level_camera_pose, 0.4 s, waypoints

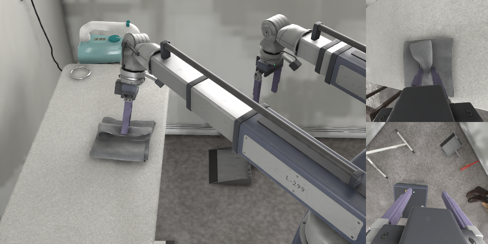R 250 863 1057, 0 100 0, 73 0 68, 80. L -171 842 889, -17 91 -37, 2 38 92, 22. Camera 1760, -1 68 73, 100 1 0
R562716514500600500573500568080 L457710472483591463502538592022

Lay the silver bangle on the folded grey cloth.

L457710472482591463502538592070
